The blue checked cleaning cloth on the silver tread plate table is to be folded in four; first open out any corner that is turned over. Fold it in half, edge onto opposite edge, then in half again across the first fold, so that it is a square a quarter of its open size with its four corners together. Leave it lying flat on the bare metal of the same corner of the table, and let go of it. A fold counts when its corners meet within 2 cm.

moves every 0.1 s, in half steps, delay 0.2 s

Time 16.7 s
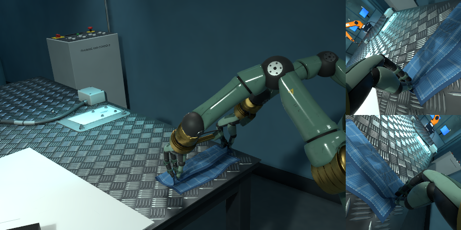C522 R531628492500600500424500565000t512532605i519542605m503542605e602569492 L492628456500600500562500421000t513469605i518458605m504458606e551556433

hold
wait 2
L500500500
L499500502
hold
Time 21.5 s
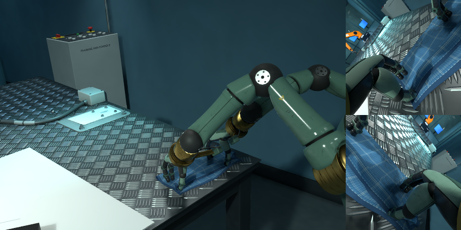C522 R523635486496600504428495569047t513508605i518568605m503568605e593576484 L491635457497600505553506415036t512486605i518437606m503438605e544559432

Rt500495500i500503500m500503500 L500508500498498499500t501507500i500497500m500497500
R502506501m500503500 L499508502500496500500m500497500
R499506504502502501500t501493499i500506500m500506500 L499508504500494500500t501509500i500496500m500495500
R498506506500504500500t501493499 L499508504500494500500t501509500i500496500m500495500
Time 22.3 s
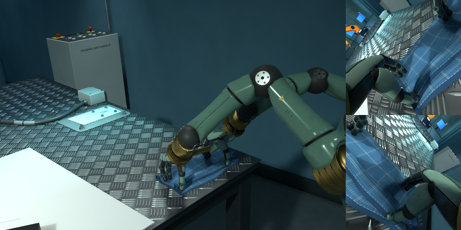C522 R522636487499600501429499571061t512501604i518574605m504574605e592578484 L490635459499600501557502418051t513495605i518431606m503431605e545560433

Lt500492500i499505500m500503500
R503500499502500501500t501505500i500498500m500499500
R508482497505500504500t501506501i500496500 L502506501498500499500t500492500
R517464496508500507500t500509501i500494500m500496500 Li500502500m500502500
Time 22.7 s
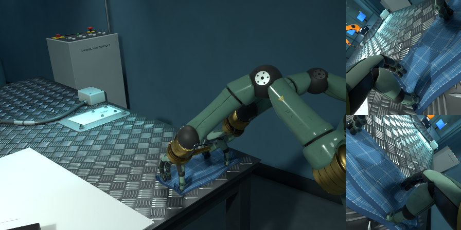C522 R522636487499600501429498571061t512501604i518575605m504575605e592578484 L490635458499600502557502418048t513494605i517434606m503432605e545560433

R539462505508504507500t500508500i500494500m500496500 L502506501498500499500m500502500
R559474513508510507500t500502500 Li500502500m500502500
R558496517508514507500t500503500m500495500 Lm500502500
R545514516507514505500t500503500i500497500m500498500 Lm500502500
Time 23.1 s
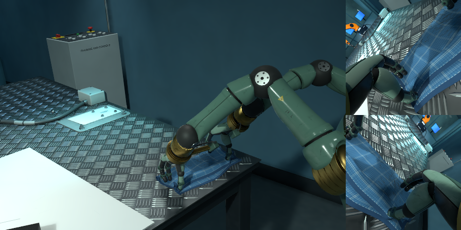C522 R526630487495600506430492571049t513509605i518569605m504571605e596571485 L490635458500600500557500418041t513489605i517436606m503434605e545561434

R519522516498512499500t500503500m500497500
R497522518492508493500t500504500i500495500m500495500
R491522516489506489500t500504500i500495500 L502506501m500502501
R494520509488504491500t500504500m500495500
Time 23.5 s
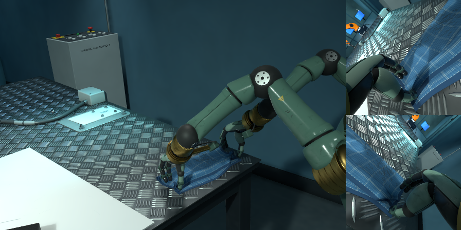C522 R534632491493599508438489578041t513512605i518565605m504567605e599568488 L490635458500600500557500418038t513488605i517438606m503436605e545561434

R499514504491502494500t500501500i500499500m500499500 Li500501500m500501500
R499510502493500495500t500505499i500497500m500498500 Lm500501500
R502506501t500502500i500499500 L503506497t500500499i501498500m500498500
Rt500503500i500499500 Lt500501500i501496500m500496500
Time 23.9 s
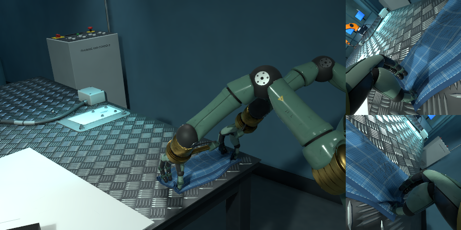C522 R533636493499600501440498580033t513516605i518561605m504562605e598572489 L490635459500600500557500418037t513488605i517439606m503438605e545561434

R505504498500498500500t500501500i500501500m500501500 L504506495t500507500i500489500m500490500
R506504496500496500500t500497500i500504500m500503500 L506504496t500503501i500494500m500495501
R507504494500494500500t500493500i500507500m500506500 L506504496500502500500t500510500i500487499m500488500
R507504494m500505501 L506506496t500509500i500489499m500489500
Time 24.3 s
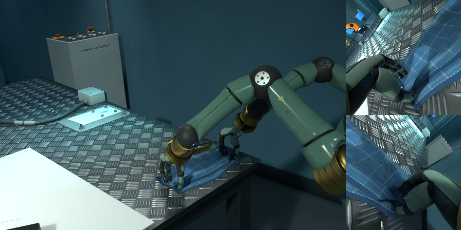C522 R533636493500600500439500579029t513519604i518560605m504562605e598572490 L490635458500600500557500418045t513490604i518433606m503432605e545560434

R506504496t499493500i500506500m500504501 Lt500510500i500492500m500489500
Rm500504501 L503504497t500508499i500499500
Rt499495500 Li500502500
Rm499503501 Lt501503499
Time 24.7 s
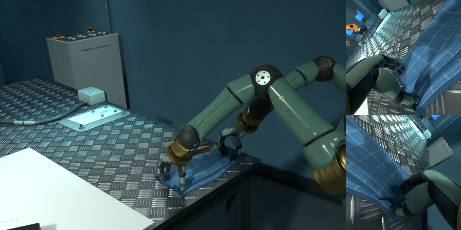C522 R534636492500600501437499578040t513513604i518566605m504566605e599571490 L491635458500600500556500417062t512497605i518422605m503422605e545560433

Rt500496500m499503501 Lt501494501i500504501m500502501
R503504499500498500500t500499500 Lt500490501i500505501m500504501
R503504499501498503500t501506500i500497500m500500501 L502504501500500500500t500491501
R502504501504500506500t501509499i500495500m500499500 L503506499502500501500
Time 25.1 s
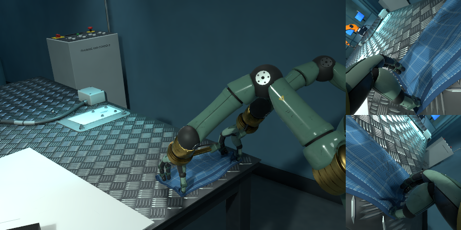C522 R534636492500600501437499578045t512510604i518568605m503567605e599571490 L491636457500600500556501417064t513499604i518424605m504421605e545560433

R502506501505500504500t500506500i500496500 L503506499t500498500i500499500m500502500
R501506503t500499500i500502500m500502500 L502506501502498501500t500503500i500496500m500499500
R499506504t500493501i500506501m500504501 L499506504t500507500i500493500m500497500
R498506506t500494500i500504500m500503500 L496506505500496500500t501506500i500495500
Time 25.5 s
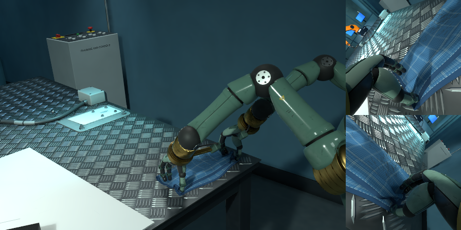C522 R534636492497600503437496577037t513515604i518564605m503566605e599571490 L491635457499600501556501417054t512493605i518428606m504424605e545560433

R497506507500500500500t500489500i500508500m500507500 L496506505t501511499i500493499m500493499
R497506507t500489500i500506500m500507500 L497506503500496500500t501510499m500493499
R499506504500500500500t499489500 L499506502t501509499m500493500
Rm500504500 Li500499500m500495500
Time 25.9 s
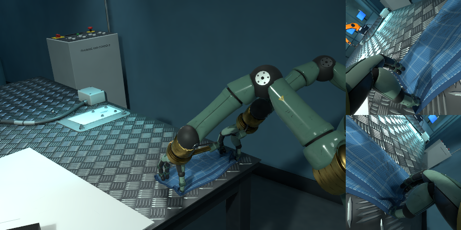C522 R533636493498600503437496577048t513509604i518570605m503570605e599571490 L490635458499600501558501418066t512500605i518421606m504421605e545561434

hold
hold
hold
R502490501499500497500t500503500i500499500m500499500 L503486499500502500500t500501500m500499501
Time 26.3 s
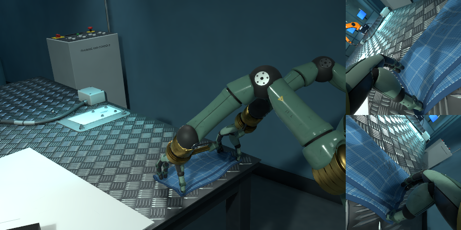C522 R532636494498600502437497577061t512501604i518575606m503576605e599572490 L489636458499600501559501419077t513506604i518417605m504416605e545561434

R499478502495500496500t500509501i500496500m500497500 L502470501500508500500t500502500i500499500m499498501
R495480507495500496500 L509466506502522501500t500499500m500501500
R496494511495498496500 L516472509502532501500i500498500m500501500
R499508508t500502500i500496500m500495501 L522478515502538501500t500498500
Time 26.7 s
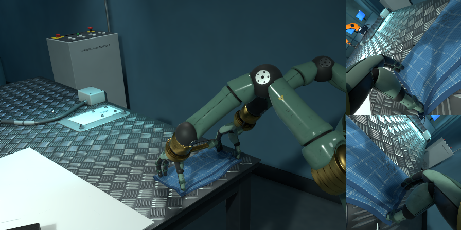C522 R532634494500600500437500578058t512503604i518573606m503575605e599571490 L489633459500600501556501417080t513508604i518417605m503414605e546560433

R501516503501500503500m500495500 L528486522500538500500t499500500i500498500m500499500
R504516500505500504500t500501499 L529490525500538500500i500499500
R505512498505500504500t500499500m500499500 L528494526500538500500t500501500
Rt500504500i500496500m500498500 L527498524500538500500
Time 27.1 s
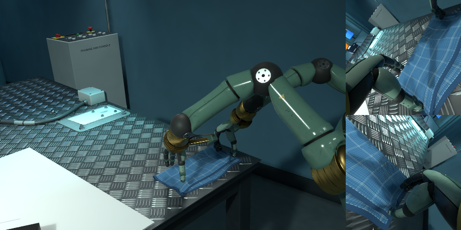C522 R531634496502600498436502577048t513509605i518569606m503570606e598573491 L493628462500600501533501406079t513506604i518415605m503415605e545558431

Rt501506500i500495500m500497500 L524500520500538500500
R505506498500498500500t501504500i500497500m500499500 L522500520500538500500
R507506499500496500500t500498500i500504500m500503500 L522502520500538500500
R508506497500496500500t500493500i500509500m500507500 L522504520500538500500
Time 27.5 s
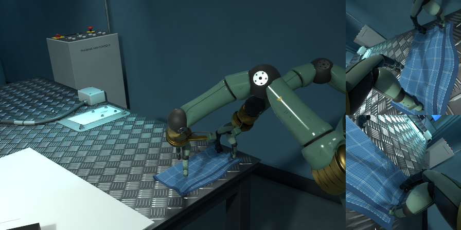C522 R531635496500600501436499577043t513511605i518565606m503568605e598573490 L498627467500600501504501400081t513507604i518414605m503414605e544560432

R508502497500496500500t500492500i500509500 L522504520500538500500
R508486497t500492499m500506500 L522504520502538501500
R507470499500496500500i500501500m500502501 L523506518502538501500
R519460501500484500500t500499500m500499500 L524508516501538498500
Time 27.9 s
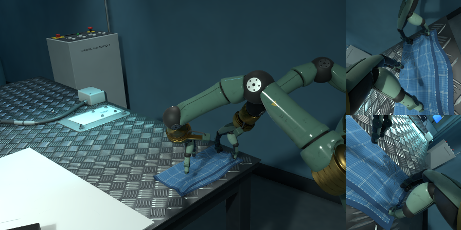C522 R532635495500600501434500575053t513507605i518573606m503573605e599572491 L503628472500600501472501404081t513507604i518414605m503414605e540564433

R536460506500472500500t500503501i500497500m500496500 L526508517501538498500
R557462514500468500500t500505501i500499500m500499500 L525512519500538500500
R569466517498470499500t500508500i500497500m500499500 L522514515500536500500
R549480511498480499500t500500499i500500499 L516510509500522500500
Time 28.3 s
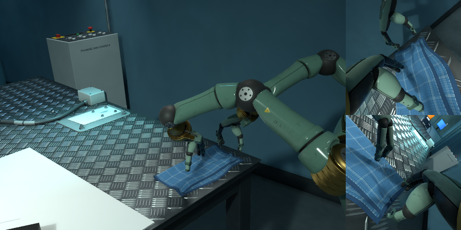C522 R535628496500600501426500567055t513505604i518573606m503573605e605567495 L506629476501600501449502414081t513507604i518414605m503414605e538569435

Rt500503500i500497500m500497500
R503500499t500498500i501500500m500499500
Ri500500501m500499500
Ri500501500
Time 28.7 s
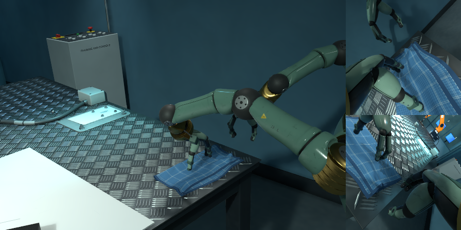C522 R545623498500600500417500555048t513510604i518570605m503571605e616564501 L509631479501600500435501424081t513507604i518414605m503414605e536574436

hold
hold
L507500499
hold
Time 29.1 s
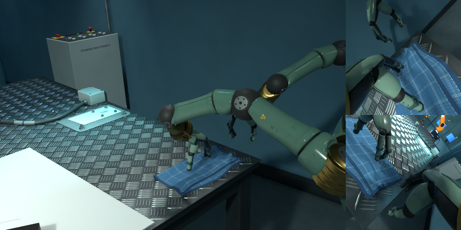C522 R544623498500600500417500555050t513508605i518571606m503571605e616564501 L509632478501600501435501424081t513507604i518414605m503414605e536574436

hold
hold
R514500497502496505500i500499500 L503512497502514501500
R525500497505492509500t500501500 L505524498502526501500
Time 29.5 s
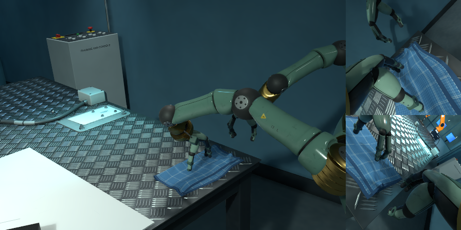C522 R544623498500600500417500555050t513508605i518571605m503571605e616564501 L509632478501600501435501424081t513507604i518414605m503414605e536574436

R527500496507492509500m500499500 L505522498500526500500
R528500494505492509500 L505514498500520500500
R528500494505492509500i500499500 L503508497499502502500
R528500494505492509500 L503504499499486502500
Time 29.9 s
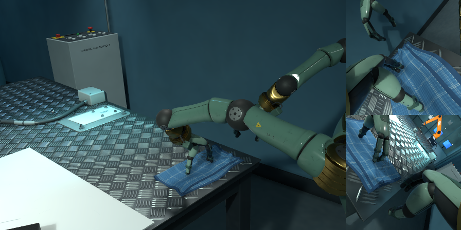C522 R549623498493600504414492550049t513509605i518570605m503570605e622562503 L509636479502600501423502437081t513508604i518414605m503414605e533582436

R528502494505492509500m500499500 L501504503500472500500t500499500m500501500
R526502495505492509500 L498504506500464500500
R526502495505492509500t500505500i500497500m500498500 L497502507500462500500
R526502495503492508500t500501500i500499500m500499500 L498502506500464500500t501498501e509478499
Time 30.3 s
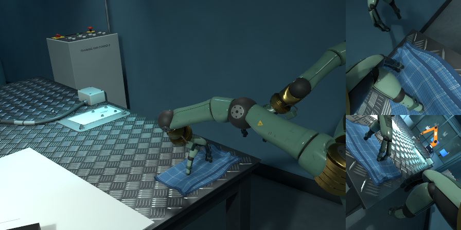C522 R554623497487599507412485545048t513509605i518569605m503570605e627562505 L509636479501600501432502427081t512508604i518414605m504414605e534579437

R517500496502494505500 L501504503500476500500e498482488
Le484492481
Lt501497501e478498478
Lt502497501e477502478
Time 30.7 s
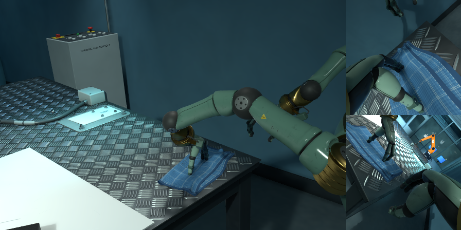C522 R558623496481598509411479540045t513511605i518568605m503568605e633563507 L508636481501600501448502414081t512508604i518414605m504415605e536573436

Lm500500501e477504476
R503502499 L501504498500496500500e480506479
R514500497502496505500 L501504503500482500500t502497501e493496486
R521500496503494508500 L502504505500470500500
